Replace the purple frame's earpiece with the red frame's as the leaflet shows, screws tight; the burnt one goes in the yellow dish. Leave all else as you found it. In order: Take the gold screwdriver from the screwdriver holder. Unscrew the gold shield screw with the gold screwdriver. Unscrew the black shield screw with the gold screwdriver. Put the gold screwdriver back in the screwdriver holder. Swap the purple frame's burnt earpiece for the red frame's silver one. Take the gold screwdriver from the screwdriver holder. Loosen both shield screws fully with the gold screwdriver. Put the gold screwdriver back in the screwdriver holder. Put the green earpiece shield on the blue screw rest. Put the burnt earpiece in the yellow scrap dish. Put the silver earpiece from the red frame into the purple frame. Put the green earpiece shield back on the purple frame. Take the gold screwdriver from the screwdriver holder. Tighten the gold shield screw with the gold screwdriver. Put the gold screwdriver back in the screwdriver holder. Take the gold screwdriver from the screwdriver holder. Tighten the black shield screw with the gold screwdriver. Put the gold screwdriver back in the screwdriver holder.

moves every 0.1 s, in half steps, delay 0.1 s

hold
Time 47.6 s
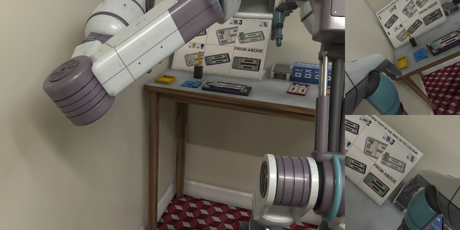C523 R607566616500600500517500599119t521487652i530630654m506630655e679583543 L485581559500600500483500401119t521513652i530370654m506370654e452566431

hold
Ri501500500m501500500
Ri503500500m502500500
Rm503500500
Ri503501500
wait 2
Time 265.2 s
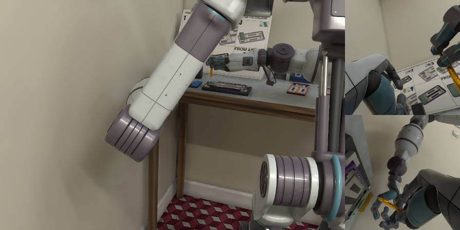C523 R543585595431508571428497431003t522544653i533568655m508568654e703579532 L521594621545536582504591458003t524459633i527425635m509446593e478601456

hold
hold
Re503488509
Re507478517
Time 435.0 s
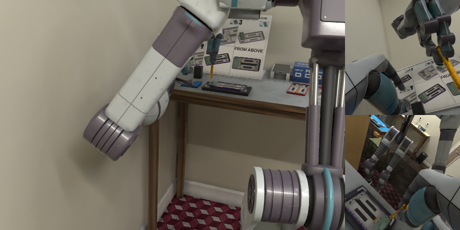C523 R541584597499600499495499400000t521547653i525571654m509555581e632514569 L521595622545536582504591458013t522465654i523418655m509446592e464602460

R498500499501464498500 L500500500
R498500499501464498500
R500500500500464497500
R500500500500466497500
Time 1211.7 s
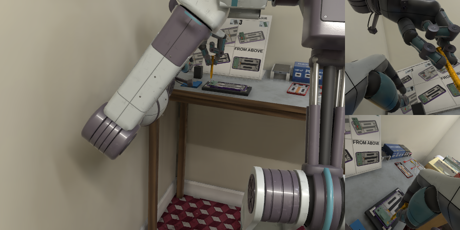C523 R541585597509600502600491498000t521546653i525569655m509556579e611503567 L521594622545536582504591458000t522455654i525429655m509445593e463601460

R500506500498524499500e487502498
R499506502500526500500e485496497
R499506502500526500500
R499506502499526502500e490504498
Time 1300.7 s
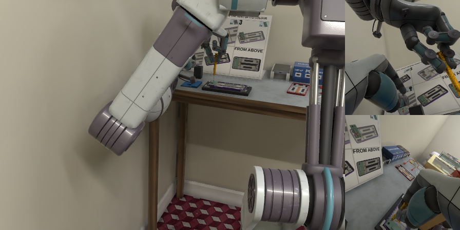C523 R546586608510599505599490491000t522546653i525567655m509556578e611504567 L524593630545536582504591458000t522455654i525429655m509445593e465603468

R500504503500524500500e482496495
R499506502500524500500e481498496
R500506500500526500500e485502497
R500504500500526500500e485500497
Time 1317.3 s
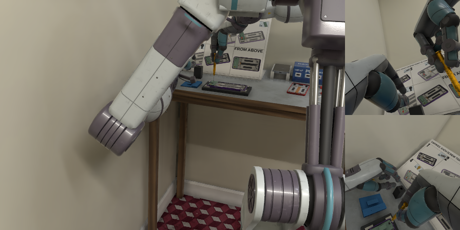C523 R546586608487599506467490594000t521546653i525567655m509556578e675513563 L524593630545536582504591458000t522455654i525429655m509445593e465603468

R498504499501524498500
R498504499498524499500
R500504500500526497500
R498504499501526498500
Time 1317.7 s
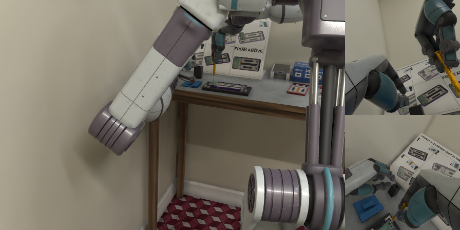C523 R546586608489599508484490598000t521546653i525567655m509556578e670514564 L524593630545536582504591458000t522455654i525429655m509445593e465603468

R500504497501526498500
R501504498500526500500
R498504499498524499500
R498504499500524497500
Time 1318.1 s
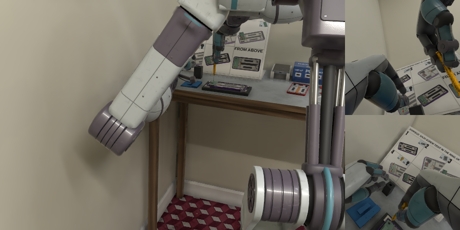C523 R546586608491599510503490599000t521546653i525567655m509556578e665516566 L524593630545536582504591458000t522455654i525429655m509445593e465603468

R497504500501526498500
R497504500501526498500
R500504500500526497500
R498504499498526499500
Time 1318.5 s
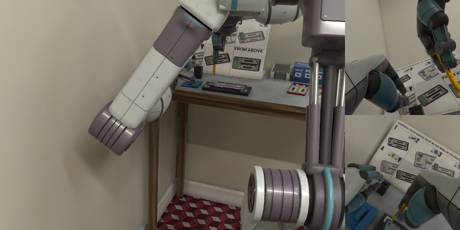C523 R546586608493599512522490597000t521546653i525567655m509556578e658517567 L524593630545536582504591458000t522455654i525429655m509445593e465603468

R498504499500526500500
R500504500501526498500
R498504499500524497500
R497504500498524499500e465492505
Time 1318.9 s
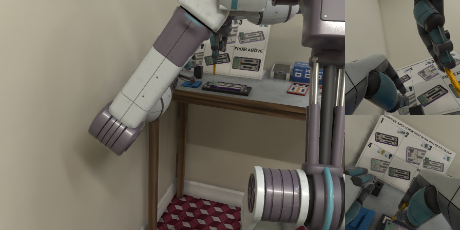C523 R546586608495599513539490591000t521546653i525567655m509556578e652519568 L524593630545536582504591458000t522455654i525429655m509445593e465603468

R497504500500526500500e461476507
R500504500501526498500t504518494
R498504499500526497500e468522500
R498504499498526499500
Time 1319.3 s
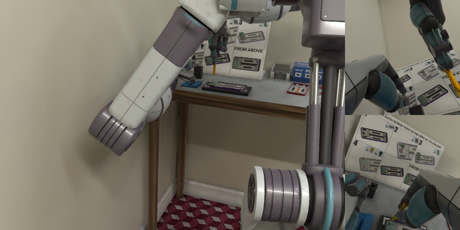C523 R546586608498599514555490583000t521546653i525567655m509556578e645517569 L524593630545536582504591458000t522455654i525429655m509445593e465603468

R498504499500524500500
R500504500501524498500
R500504500500526497500
R497504500498526499500
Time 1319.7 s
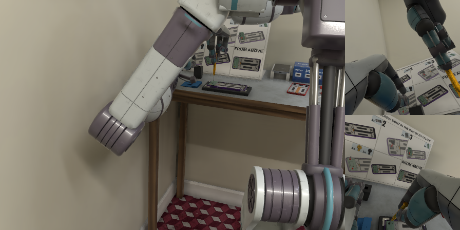C523 R546586608500599514570490571000t522546653i525567655m509556578e639522568 L524593630545536582504591458000t522455654i525429655m509445593e465603468

R497504500500522500500
R500504500500520500500e476490500
R501504498500516500500e479476502
R501504498498512499500
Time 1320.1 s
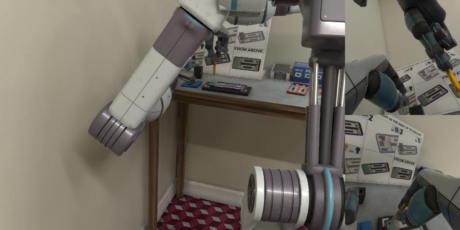C523 R546586608502599513581490558000t522546653i525567655m509556578e634522568 L524593630545536582504591458000t522455654i525429655m509445593e465603468

R498504499498506499500e489492502
hold
hold
hold
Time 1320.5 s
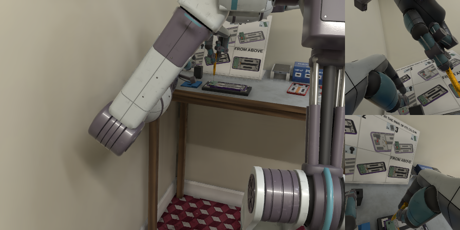C523 R546586608503599513584490554000t522546653i525567655m509556578e632520568 L524593630545536582504591458000t522455654i525429655m509445593e465603468

R500504500500504500500e493496500
R500504500500510500500e487490501
R497504500500514500500e480482501
R497504500498518499500e476478500
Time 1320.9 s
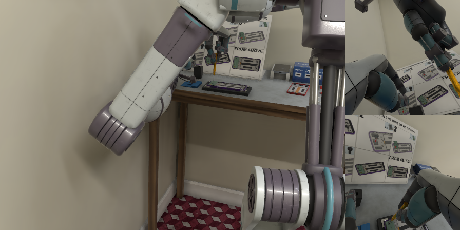C523 R546586608504599513586490550000t522546653i525567655m509556578e629517569 L524593630545536582504591458000t522455654i525429655m509445593e465603468

R499504502498522499500e471474499
R499506502500524500500e468474500
R499506502500526500500e470476498
R499504502498526499500e470480498
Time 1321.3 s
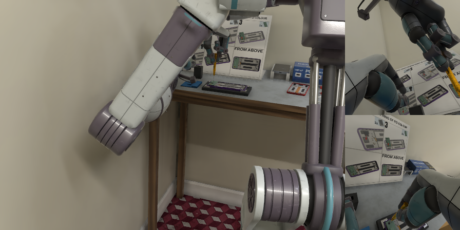C523 R546586608506599512592490537000t522546653i525567655m509556578e625513569 L524593630545536582504591458000t522455654i525429655m509445593e465603468

R499506502498526499500e470482498
R499506502500524500500e472484498
R497504500500524500500e473484496
R499504502498526499500e472486495
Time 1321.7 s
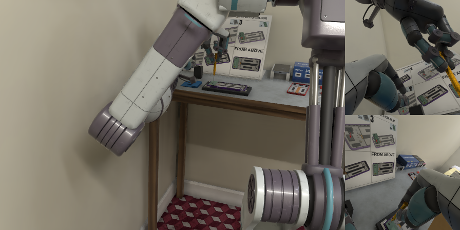C523 R546586608508599511598490519000t522546653i525567655m509556578e619508568 L524593630545536582504591458000t522455654i525429655m509445593e465603468

R499506502498526499500e473490496
R497506500499526502500e476490496
R499504502499524502500e476492496
R499504502498524499500e477492494
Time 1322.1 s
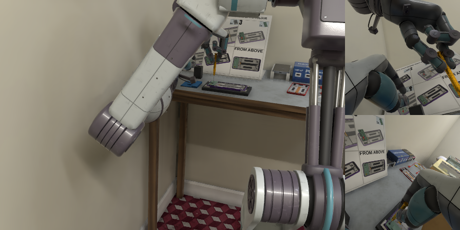C523 R545586608510599509600490500000t522546653i525567655m509556578e614505567 L524594630545536582504591458000t522455654i525429655m509445593e465604468

R500506500498526499500e476496496
R500506500500526500500e479496495
R499504502500524500500
R499506502497524500500e481500496
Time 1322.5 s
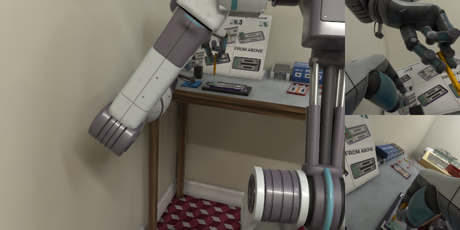C523 R546586608512599507598490481000t522546653i525567655m509556578e609504566 L524593630545536582504591458000t522455654i525429655m509445593e465603468

R499506502497526500500e481496496
R499504502500526500500
R497504500500526500500e485502494
R498506499500524500500e485500494
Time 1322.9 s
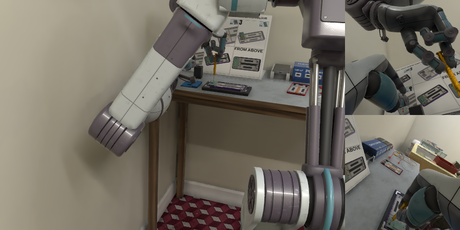C523 R545586608513599504593490463000t522546653i525567655m509556578e606503566 L524593630545536582504591458000t522455654i525429655m509445593e465604468

R500504500500524500500e486500495
R500504500499526502500
R499504502499526502500e488504496
R499504502498526499500
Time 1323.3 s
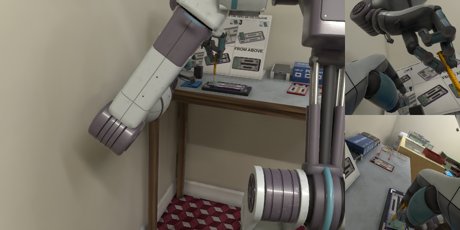C523 R545586608513599502584490447000t522546653i525567655m509556578e603503565 L524593630545536582504591458000t522455654i525429655m509445593e465603468

R499504502500524500500e490504498
R499504502500524500500
R500504503500524500500e496506499
R500504503499526502500
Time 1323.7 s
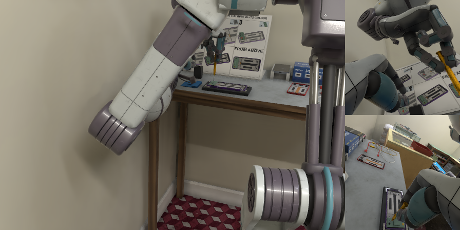C523 R545586608514599500573490432000t522546653i525567655m509556578e601504564 L524594630545536582504591458000t522455654i525429655m509445593e465603468

R500504503499526502500
R500504503500526500500
R502504501500524500500
R502504501499524502500
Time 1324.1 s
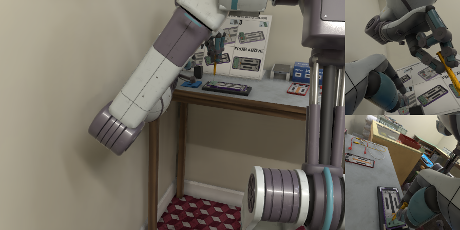C523 R545586608513599497558490419000t522546653i525567655m509556578e601506564 L524593630545536582504591458000t522455654i525429655m509445593e465603468

R502504501499526502500
R500504503500526500500
R500504503500522500500t505518494
R499506502499520502500e512520504
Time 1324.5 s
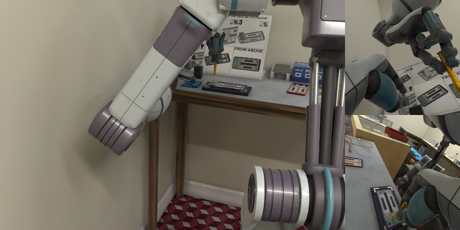C523 R545586609512599494541490409000t522546653i525567655m509556578e603509564 L524593630545536582504591458000t522455654i525429655m509445593e465603468

R500504500499516502500
R501504498500512500500
R500504500500506500500e506512502
hold
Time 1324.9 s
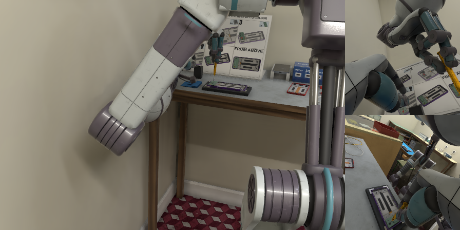C523 R545586608512599493531490406000t522546653i525567655m509556578e605511565 L524593630545536582504591458000t522455654i525429655m509445593e465603468

hold
hold
R500504500500504500500
R502504501500510500500
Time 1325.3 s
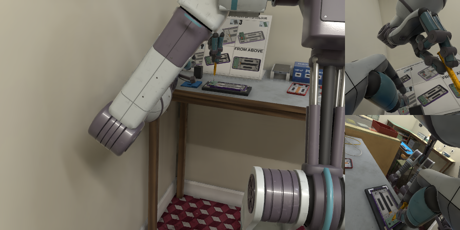C523 R545586608512599493530490405000t522546653i525567655m509556578e605512565 L524593630545536582504591458000t522455654i525429655m509445593e465603468

R500504503500514500500e513518502
R500504503499518502500
R500504500499522502500
R502504501500524500500
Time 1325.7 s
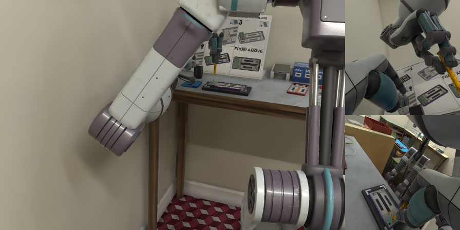C523 R545586609511599491521489403000t522546653i525567655m509556578e607514566 L524594630545536582504591458000t522455654i525429655m509445593e465604468

R502504501500524500500
R500504503500526500500
R500504503499526502500
R502504501499526502500
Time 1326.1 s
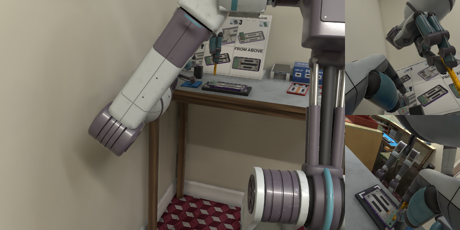C523 R545586609510599490502490401000t522546653i525567655m509556578e612515567 L524593630545536582504591458000t522455654i525429655m509445593e465604468

R502504501500526500500
R500504500500524500500
R500504503500524503500
R500504503500526503500
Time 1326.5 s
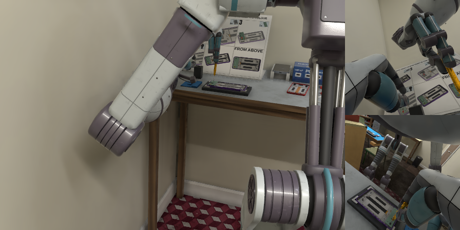C523 R546586609508599488484490402000t522546653i525567655m509556578e618516568 L524593630545536582504591458000t522455654i525429655m509445593e465604468

R502504501499526502500
R502504501499526502500
R502504501500526500500
R502504501500526500500e542514500
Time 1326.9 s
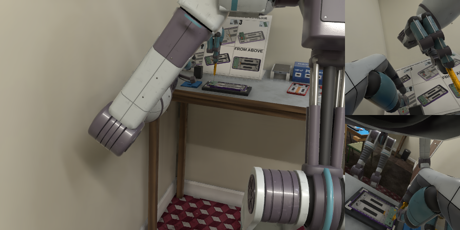C523 R545586609505599487466489407000t522546653i525567655m509556578e626517568 L524593630545536582504591458000t522455654i525429655m509445593e465604468

R502504501500526503500e546526498
R502506501500526503500
R503506500499526502500
R503504500500526500500
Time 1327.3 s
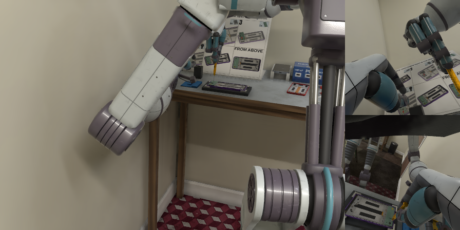C523 R545586609503599486449490415000t522546653i525567655m509556578e634520568 L524593630545536582504591458000t522455654i525429655m509445593e465603468

R502504501502524501500
R500504503500524503500
R500504500499526502500
R502504501500526500500
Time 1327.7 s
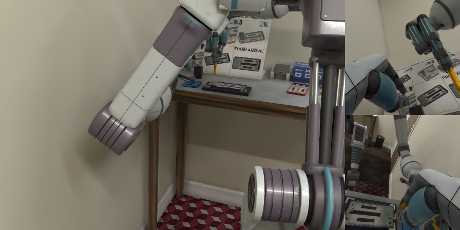C523 R545586609500599486434490426000t522546653i525567655m509556578e642521568 L524593630545536582504591458000t522455654i525429655m509445593e465603468

R502502501502526501500
R502502501502526501500
R502502501499526502500
R502502501499524502500
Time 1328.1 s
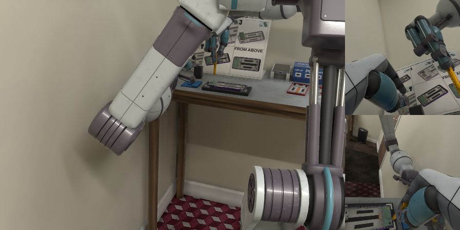C523 R546586609498599487421490440000t522546653i525567655m509556578e651521568 L524593630545536582504591458000t522455654i525429655m509445593e465603468

R502504501502524501500
R503504500502526501500
R503504500502526501500
R503502500500526503500
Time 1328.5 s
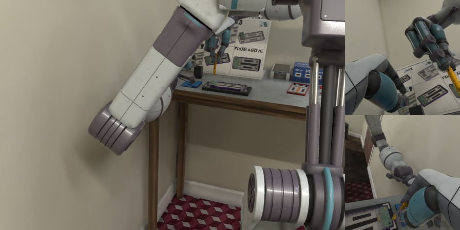C523 R546586609495599487411490456000t522546653i525567655m509556578e658520566 L524593630545536582504591458000t522455654i525429655m509445593e465603468

R502502501499526502500
R502504501500524500500
R500504500502522501500
R500502500502520501500
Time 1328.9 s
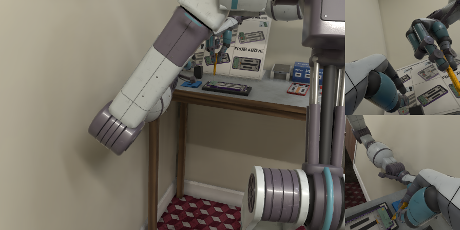C523 R546586609493599488404490473000t522546653i525567655m509556578e665519565 L524593630545536582504591458000t522455654i525429655m509445593e465603468

R500502500500516500500t503518494
R502502501500512500500
hold
R500502500502502501500
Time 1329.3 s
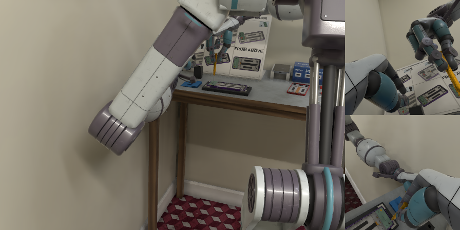C523 R546586609491599489402490485000t522546653i525567655m509556578e669517564 L524593630545536582504591458000t522455654i525429655m509445593e465603468

hold
hold
R500498503500500500500
R500496503498498499500
